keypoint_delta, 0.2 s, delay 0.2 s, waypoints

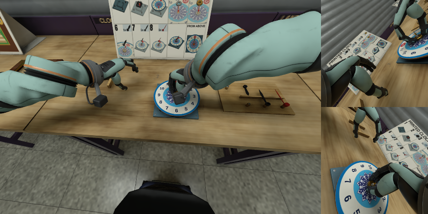R 42 281 230, 0 100 -1, -42 0 91, 15, tips 13 26 104, 21 52 105, 5 55 105. L -117 261 287, 22 91 34, -49 41 -77, 60, tips 13 -3 104, 18 -75 105, 4 -75 105. Base. Camera 323, -3 84 54, 100 4 0

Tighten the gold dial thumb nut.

R499500500489500513516500489t500508498i499497499m500494498 L500500500502498503497502496t500500500i500500500m500501500 B500500500
